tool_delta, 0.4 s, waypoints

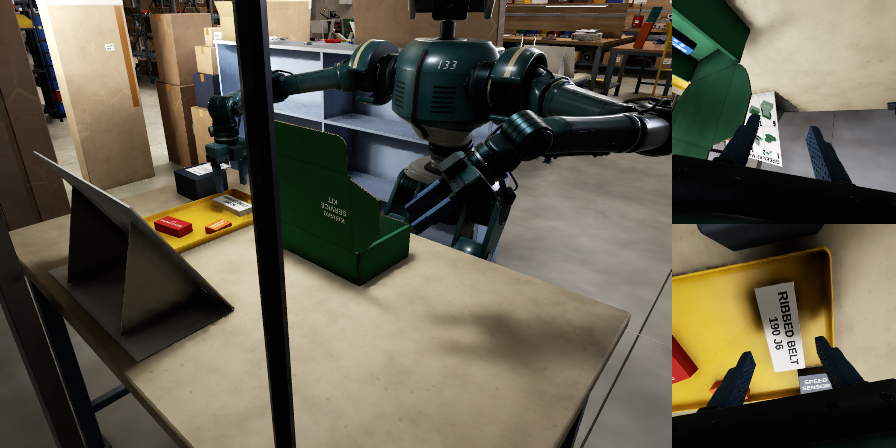R -292 449 1194, 0 100 0, 64 0 77, 70. L 132 320 695, -76 64 0, 4 4 -100, 55. Base. Camera 527, 0 43 90, 100 1 0

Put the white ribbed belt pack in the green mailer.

R504499511500501504500 L500500500 B500500500
